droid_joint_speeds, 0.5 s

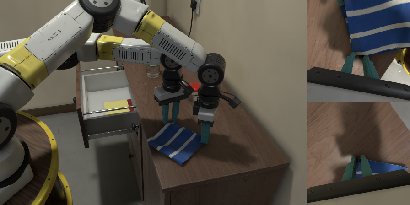R joints -3 66 -66 88 -119 -58 1, 571 -499 244, 1 -4 -100, -97 -26 0, 14. L joints -25 94 78 43 -88 88 -56, 591 -352 242, 0 1 -100, -83 56 0, 25. Camera -87 -698 884, 68 42 -60, 52 -85 0

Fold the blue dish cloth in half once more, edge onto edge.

[0.00, -0.06, -0.06, -0.05, -0.08, -0.10, 0.04, 0.69, 0.02, -0.08, 0.00, 0.04, 0.05, 0.05, 0.00, 0.69]
